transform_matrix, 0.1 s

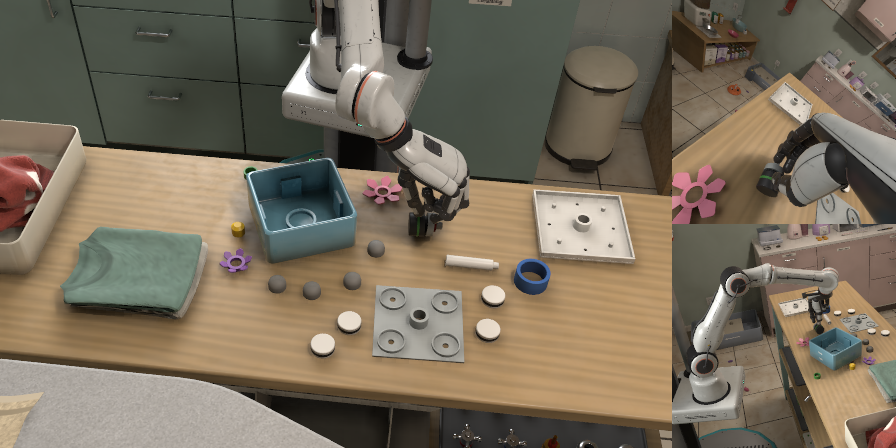R 566 335 62, 2 -4 -100, -27 96 -4, 12, tips 22 53 175, 34 90 180, 9 82 177, -14 57 94, -30 56 84. Camera 1607 499 1087, -66 -22 -72, -32 95 1
matrix: -0.961 -0.275 0.016 0.566 -0.275 0.961 -0.037 0.335 -0.005 -0.040 -0.999 0.062; gripper: 0.012; thumb: 0.022 0.053 0.175; index: 0.034 0.090 0.180; middle: 0.009 0.082 0.177; ring: -0.014 0.057 0.094; little: -0.030 0.056 0.084

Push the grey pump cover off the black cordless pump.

matrix: -0.961 -0.276 0.010 0.565 -0.276 0.960 -0.036 0.333 0.001 -0.037 -0.999 0.050; gripper: 0.022; thumb: 0.021 0.042 0.179; index: 0.034 0.084 0.179; middle: 0.009 0.086 0.179; ring: -0.014 0.056 0.093
